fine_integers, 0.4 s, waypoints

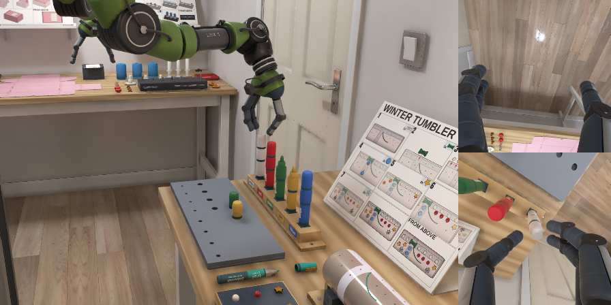R 593 -83 168, -5 9 -99, -53 84 10, 33, tips 0 -25 146, 12 25 147, -12 25 147. L 253 741 238, 0 0 -100, -100 0 0, 126, tips 0 75 145, 12 -74 147, -12 -74 147. Base. Camera 72 -1178 519, 34 88 -33, 93 -36 2
59302,-8271,16834,8587,-29950,-1559,3267,0,-2515,14571,1151,2470,14689,-1152,2453,14692,25343,74131,23785,22194,-22187,3,12610,0,7518,14543,1151,-7408,14653,-1151,-7408,14653,0,0,0

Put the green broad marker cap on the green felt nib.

54736,-12368,16708,8585,-29929,-1559,3306,0,-2615,14571,1152,2459,14694,-1151,2441,14698,25325,74110,23808,22196,-22189,0,12610,0,7519,14542,1151,-7410,14652,-1151,-7410,14652,20,6,-1
